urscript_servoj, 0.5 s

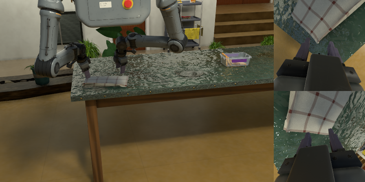R joints 12 26 -47 104 -32 -74 -24, 428 -96 98, 40 1 -91, 87 30 39, 52. L joints -15 14 -20 112 -12 -65 -38, 402 131 100, 44 -15 -88, -87 -29 -38, 52. Torso joints 540. Base. Camera -1303 193 679, 90 -21 -39, -23 -97 -3
servoj([0.2147, 0.4541, -0.8224, 1.8104, -0.5652, -1.2899, -0.4186]) # right
rq_move(115) # right
servoj([-0.2539, 0.2452, -0.3514, 1.9610, -0.2076, -1.1423, -0.6551]) # left
rq_move(113) # left
set_torso([0.540])
set_base([0.000, 0.000, 0.0000])

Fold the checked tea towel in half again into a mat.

servoj([0.2754, 0.1828, -0.4811, 1.5345, -1.0379, -1.3135, -0.6939]) # right
servoj([-0.1503, 0.2119, -0.5294, 1.9136, 0.1022, -1.3382, -0.4639]) # left
set_base([0.000, 0.000, 0.0001])
